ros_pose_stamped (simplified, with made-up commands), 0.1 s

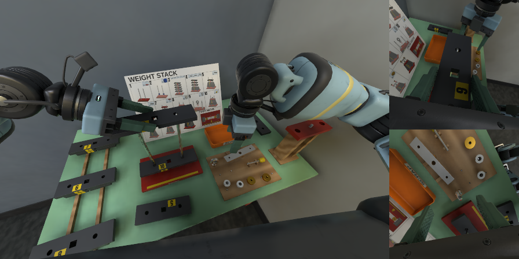R 440 -160 184, 0 0 -100, -98 19 0, 74. L 453 77 290, 16 -83 -54, -98 -19 0, 56. Base. Head -7 49. Camera 202 -9 519, 65 -8 -75, -12 -99 0
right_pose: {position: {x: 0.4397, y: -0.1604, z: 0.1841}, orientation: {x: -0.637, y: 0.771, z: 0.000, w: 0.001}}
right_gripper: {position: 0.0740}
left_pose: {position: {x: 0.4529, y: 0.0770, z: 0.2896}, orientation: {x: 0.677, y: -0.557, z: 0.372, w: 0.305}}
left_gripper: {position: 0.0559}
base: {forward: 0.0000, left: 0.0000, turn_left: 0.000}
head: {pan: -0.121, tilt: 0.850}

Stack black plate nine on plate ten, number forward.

right_pose: {position: {x: 0.4391, y: -0.1604, z: 0.1842}, orientation: {x: -0.637, y: 0.771, z: -0.001, w: 0.002}}
left_pose: {position: {x: 0.4528, y: 0.0771, z: 0.2885}, orientation: {x: 0.675, y: -0.556, z: 0.375, w: 0.308}}
left_gripper: {position: 0.0459}
